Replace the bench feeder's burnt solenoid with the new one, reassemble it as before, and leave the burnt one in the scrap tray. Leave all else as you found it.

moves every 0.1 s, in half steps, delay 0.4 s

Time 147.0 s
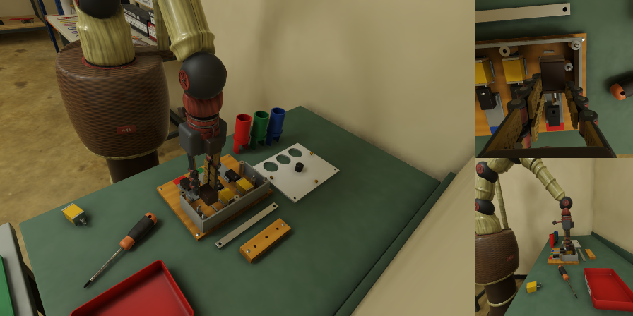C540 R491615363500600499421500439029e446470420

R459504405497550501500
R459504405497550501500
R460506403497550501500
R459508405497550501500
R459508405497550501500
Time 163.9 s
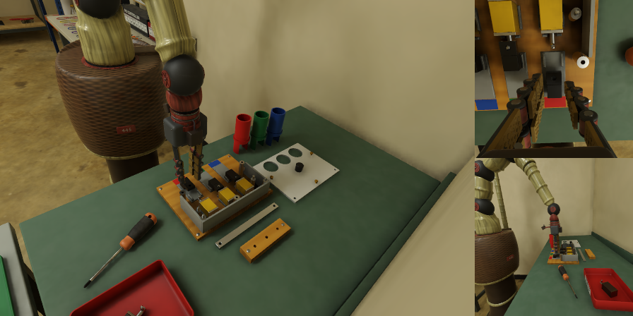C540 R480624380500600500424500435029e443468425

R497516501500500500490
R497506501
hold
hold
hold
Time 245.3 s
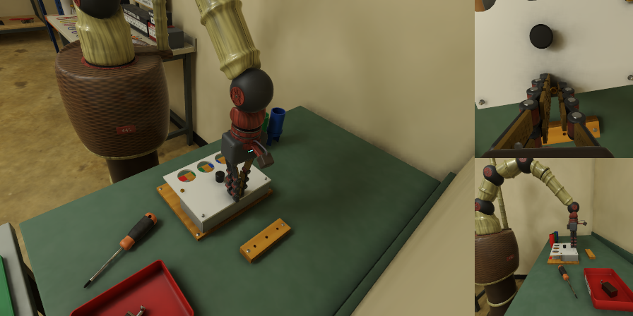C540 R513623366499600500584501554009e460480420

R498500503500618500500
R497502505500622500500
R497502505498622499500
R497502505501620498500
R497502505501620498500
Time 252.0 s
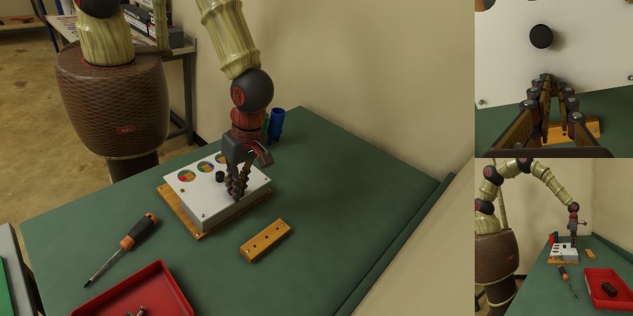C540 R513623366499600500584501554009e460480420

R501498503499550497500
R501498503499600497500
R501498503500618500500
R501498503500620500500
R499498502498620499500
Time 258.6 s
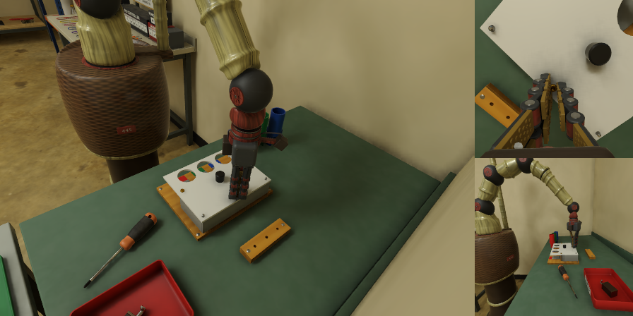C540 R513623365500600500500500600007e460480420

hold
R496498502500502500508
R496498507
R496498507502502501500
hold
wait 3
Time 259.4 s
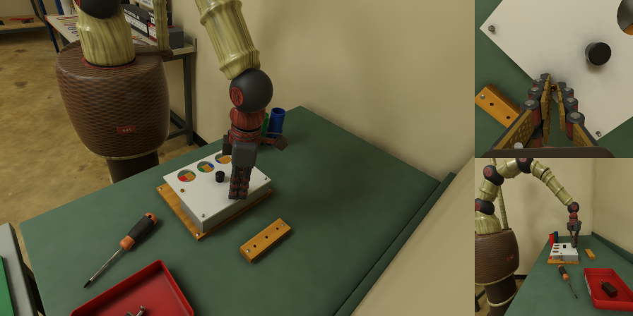C540 R513623365500600500501500600007e460480420

hold
hold
R494478501
R496452502500496500500
R496416507500472500500
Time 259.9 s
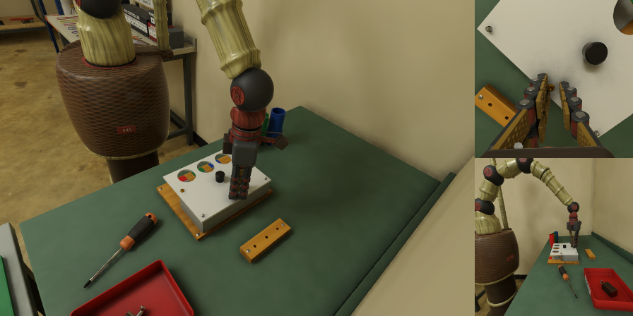C540 R513622366500600500501500600015e460480420

R496404517501444498500
R500426522501424498500
R503454521502414501500
R504472519501410503500
R502476518500412500500
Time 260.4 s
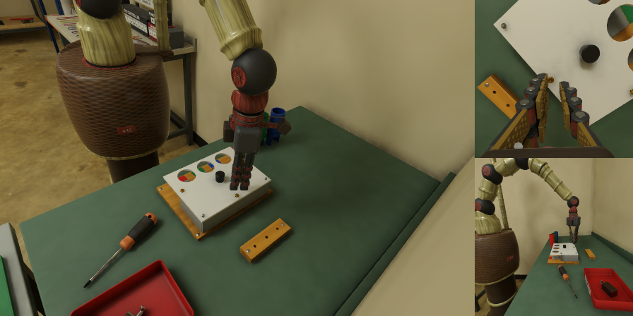C540 R513611367500600500487500599015e457474423

R500478522501412498500
R498482525502410501500
R498486525502408501500
R499488523500406500500
R499490523500402500500
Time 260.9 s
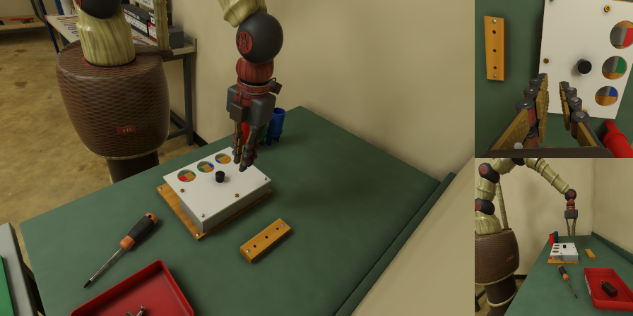C540 R514600372500600500419500558015e454467429

R501492524502398501500
R503492525502396501500
R500494526501398498500
R500496526501398498500
R500498526500396500500
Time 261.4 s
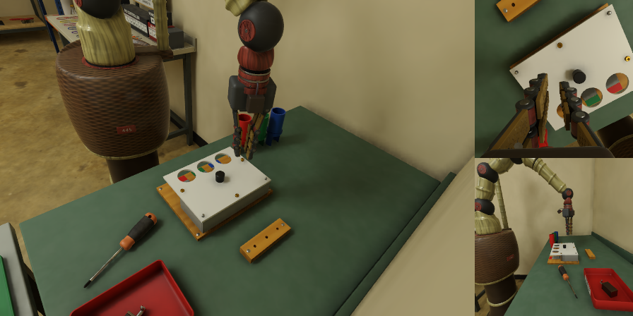C540 R515598379499600499404499472015e453463433

R500498526500396500500
R500500526502398501500
R501500524502398501500
R501502524501400498500
R501504524501404498500
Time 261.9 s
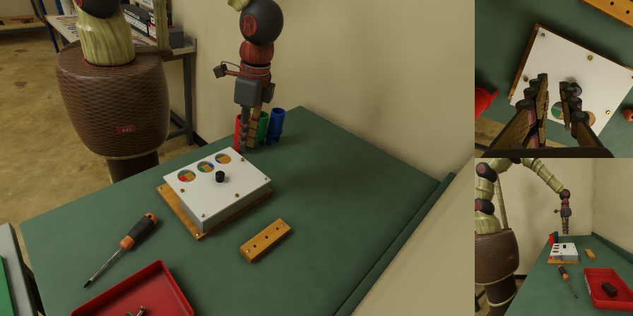C540 R516598386500600499470499404015e453461437

R499506523500406500500
R499508523500410500500
R499512523501412498500
R500516522501412498500
R500524522500412500500
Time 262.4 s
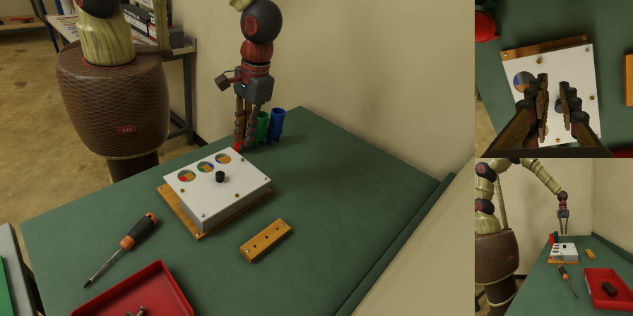C540 R517599392500600500560500420015e453461440

R499540523500408500500
R499556523500412500500
R498564518501438498500
R498562511501470498500
R496544502500490500500
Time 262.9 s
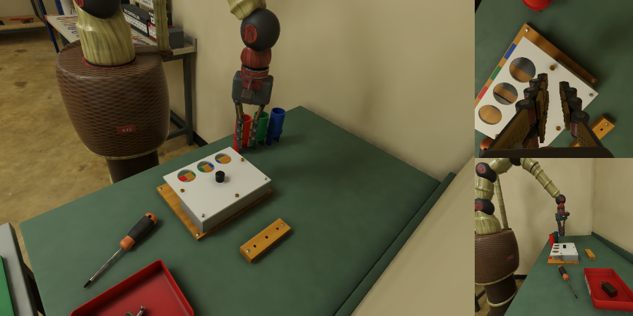C540 R518605398500600500600500492015e455462441

R497526501498498499492
R497508501
hold
hold
hold
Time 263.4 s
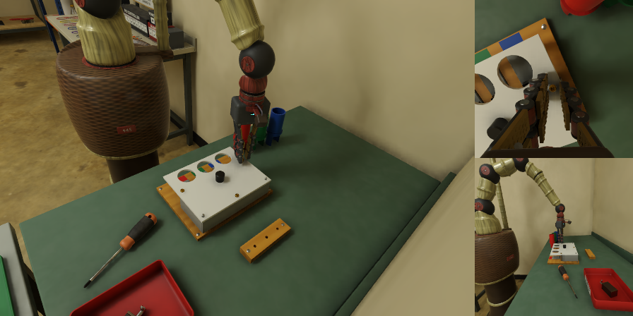C540 R518621401500600500595500532015e462470438

hold
hold
hold
R501496503501500498497
hold
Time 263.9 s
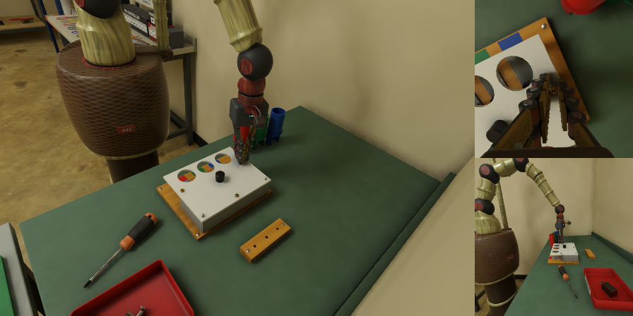C540 R517622401500600500595500531009e462471438

hold
R499496502500550500500
R500496500500600500500
R499496502500618500500
R499496502500620500500
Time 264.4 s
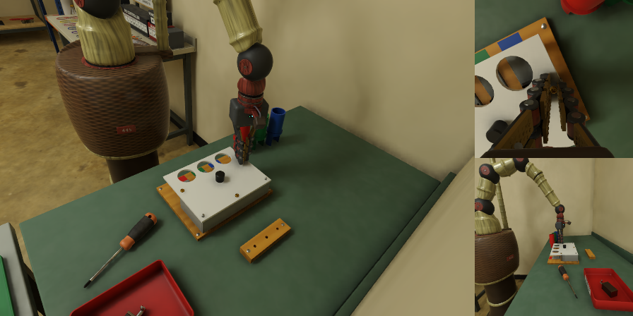C540 R517622401501600500595499531008e462471438

R498496503500620500500
R496496502498618499500
R496496502500618500500
R496496502500620500500
R495496504500620500500
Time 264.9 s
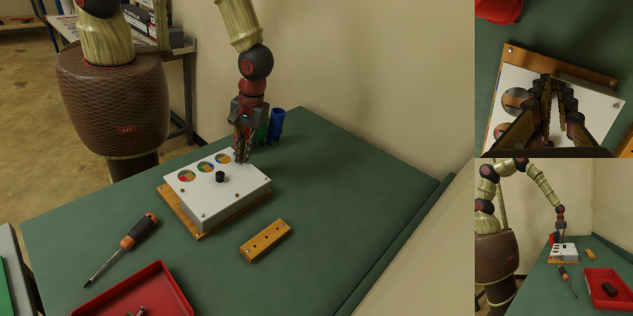C540 R518622400500600500582500443007e462471438

R495496504500620500500
R495496504500620500500
R497496505500618500500
R497496505500618500500
R497496505501620498500
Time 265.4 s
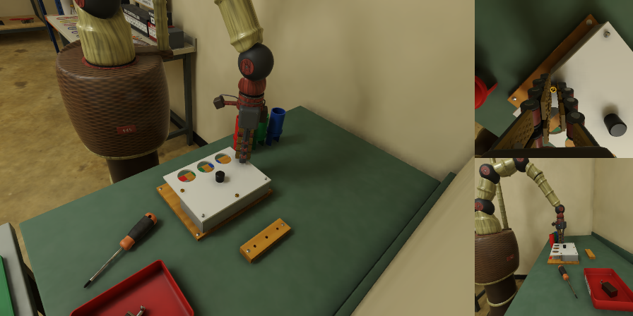C540 R517622400500600499484499401007e462471438

R497496505501620498500
R497496505500620500500
R497496505500620500500
R498496506500620500500
R498496506500618500500
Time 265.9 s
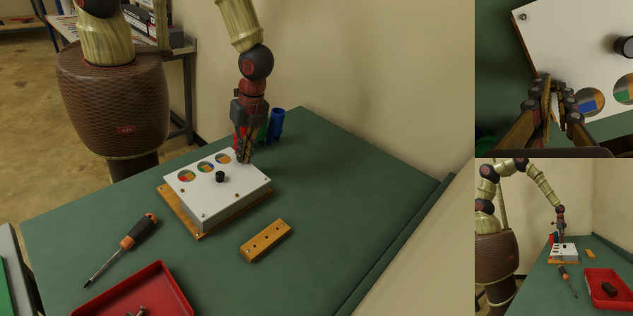C540 R517622400500600499404499471007e462471438

R498496506501618498500
R498496506501620498500
R498496506500620500500
R498496506500620500500
R500496504500610500508
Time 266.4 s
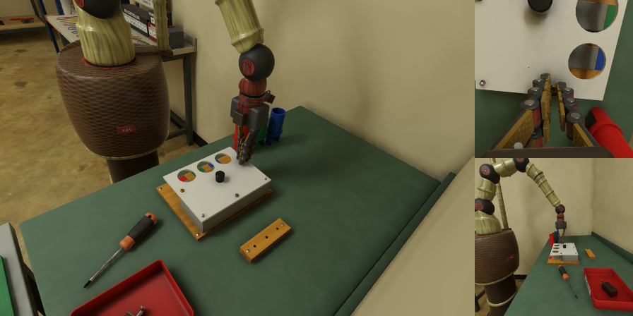C540 R517622401499600500432499574007e463471438

R500496504500568500500
R498496506500516500500
R497494505501454498500
R497494505501406498500
R497494505501386498500
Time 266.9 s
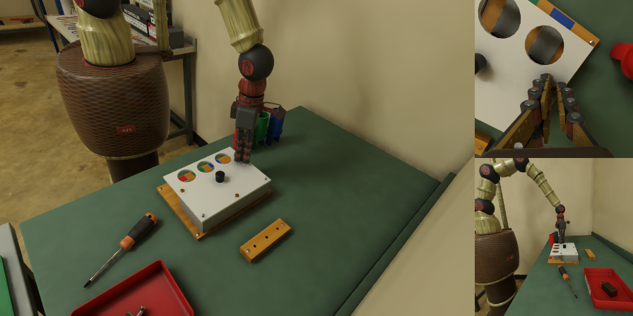C540 R517622401500600500530500595007e463471438

R497494505503382499500
R497496501502382501500
R499498497500382500500
R500496500501380498500
R497496501501382498500
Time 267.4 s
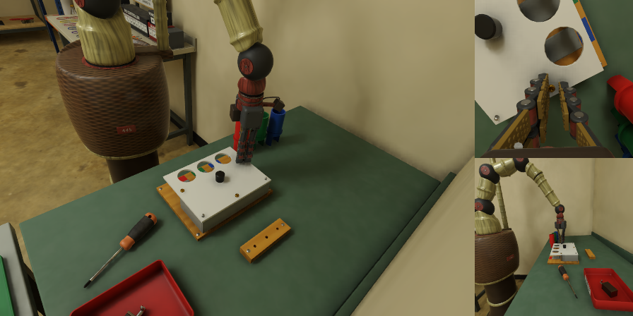C540 R517622401500600500466500594015e462471438

R496496500500382500500
R496496500500382500500
R497496501502382501500
R498496499502384501500
R498498499500384500500
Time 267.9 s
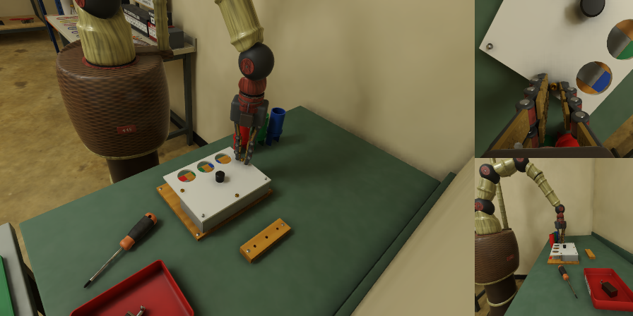C540 R517622401500600500400500510015e462471438

R497496501501382498500
R499496502501382498500
R500496500500382500500
R499496502500382500500
R499496502500382500500
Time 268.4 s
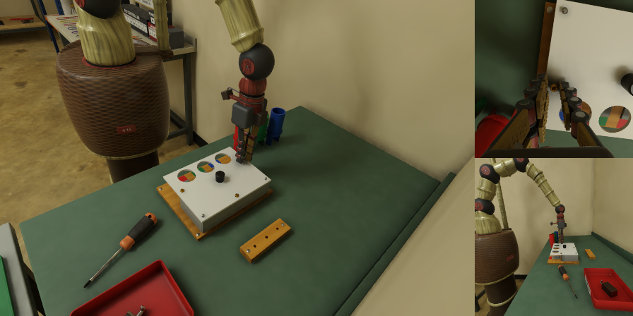C540 R517622401499600500447499415015e463471438

R497496501501382498500
R497496501501382498500
R499496502500384500500
R498496503500384500500
R498496503500382500500
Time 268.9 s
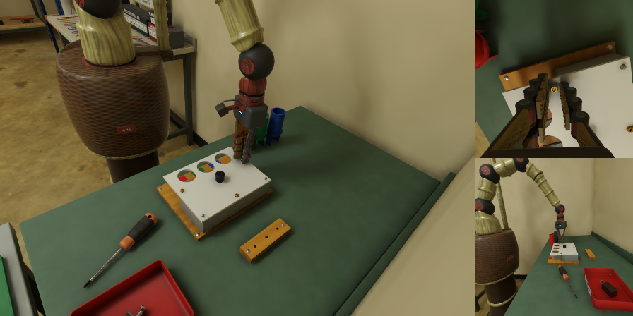C540 R518622401500600500554500416015e462471438

R496496502501382498500
R496498502501382498500
R496498502500390500492
R499498502500432500500
R499498502500476500500
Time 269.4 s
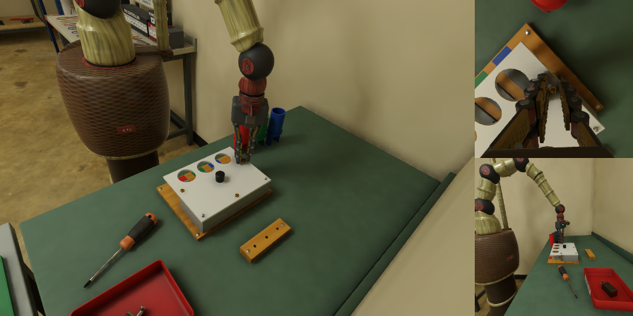C540 R518622401500600500599500511015e462471438

hold
hold
R498496503501500498500
hold
hold
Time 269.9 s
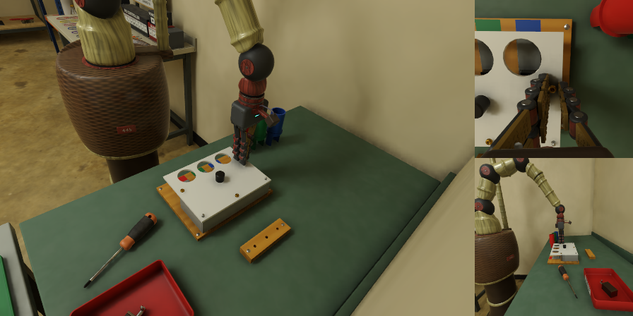C540 R518622401500600500573500569010e463471438

hold
R500496504500550500500
R498496503500600500500
R498496503500618500500
R498496503500620500500
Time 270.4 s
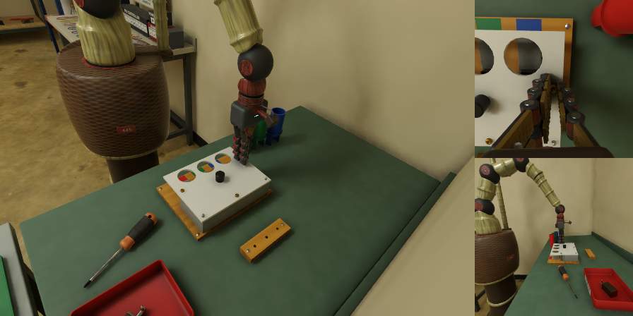C540 R518622401500600500572500569008e462471438

R498496503500620500500
R498496503500620500500
R498496503500620500500
R498496503500620500500
R498496503500622500500
